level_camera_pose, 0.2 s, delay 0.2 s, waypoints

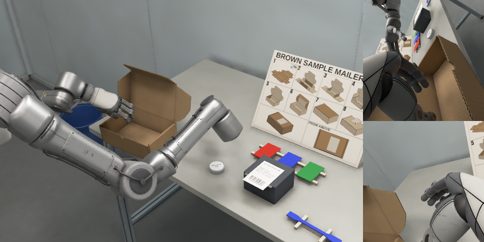R -8 898 1329, -69 50 52, 60 0 80, 85, tips 10 0 134, 25 102 135, 7 101 135, -12 102 131. L -292 935 1404, 33 85 40, -88 13 45, 45, tips 14 -21 134, 25 -81 135, 6 -82 135, -11 -82 131. Base. Camera 1846, -4 57 82, 100 8 0
R498725582431550552560500580085t500500500i500500500m500500500r500500500 L427734601533585540412513545045t500500500i500500500m500500500r500500500 B500500500

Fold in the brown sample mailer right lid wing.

R498724582430550551559500581085t500501500i500499500m500499500 L433753605534583545413509549054t499505500i500495500m500496500r500496500
